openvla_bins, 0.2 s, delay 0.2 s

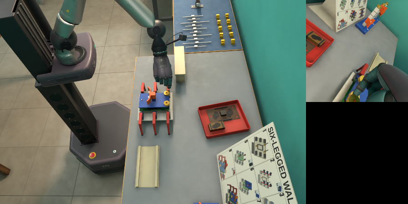R 67 -81 1066, 12 57 81, 12 81 -58, 9, tips 16 29 124, 16 63 125, 7 45 63, -10 42 56, -22 42 51. Base. Camera 972, -12 -57 -81

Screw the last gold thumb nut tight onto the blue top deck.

95 141 124 128 128 128 0 128 128 128 128 128 128 128 128 128 128 128 128 128 128 128 128 128 128
